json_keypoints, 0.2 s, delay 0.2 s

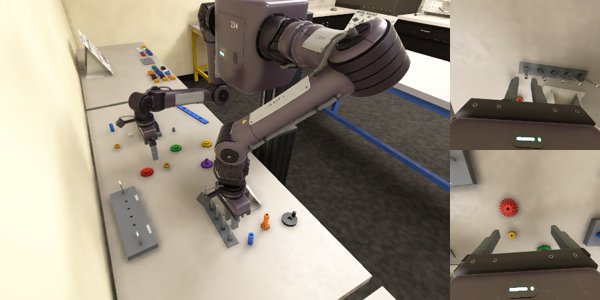R 424 -128 82, 0 0 -100, 0 -100 0, 110. L 328 350 99, 0 0 -100, 0 -100 0, 26. Base. Camera 574 739 699, -40 -69 -60, -87 50 0
{"right": {"points": [424.6, -127.9, 201.7, 424.3, -63.2, 81.6, 424.3, -193.2, 81.8]}, "left": {"points": [327.5, 350.0, 219.2, 327.7, 327.4, 99.1, 327.6, 373.1, 99.2]}, "base": [0.0, 0.0, 0.000]}

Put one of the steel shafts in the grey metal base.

{"right": {"points": [424.8, -127.7, 201.6, 424.5, -63.0, 81.5, 424.5, -193.0, 81.8]}, "left": {"points": [328.6, 346.0, 192.5, 328.4, 323.2, 72.4, 328.8, 368.9, 72.5]}, "base": [0.1, 0.0, 0.000]}
